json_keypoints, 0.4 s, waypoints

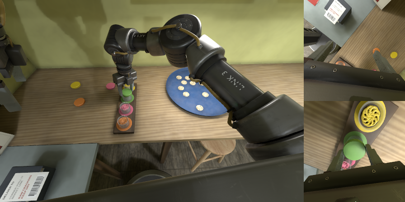R 581 62 77, -6 10 -99, 53 -84 -12, 59. L 383 305 327, -11 28 -95, 93 36 0, 110. Base. Head -9 52. Camera 125 -11 545, 61 -9 -78, -15 -99 0
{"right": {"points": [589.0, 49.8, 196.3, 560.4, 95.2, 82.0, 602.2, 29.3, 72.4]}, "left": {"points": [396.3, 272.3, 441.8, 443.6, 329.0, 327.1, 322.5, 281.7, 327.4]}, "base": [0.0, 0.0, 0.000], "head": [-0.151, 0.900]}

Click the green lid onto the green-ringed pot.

{"right": {"points": [587.6, 51.8, 189.0, 560.5, 94.7, 74.3, 599.2, 33.8, 65.4]}, "left": {"points": [396.6, 272.1, 441.8, 443.8, 328.8, 327.0, 322.8, 281.5, 327.4]}}
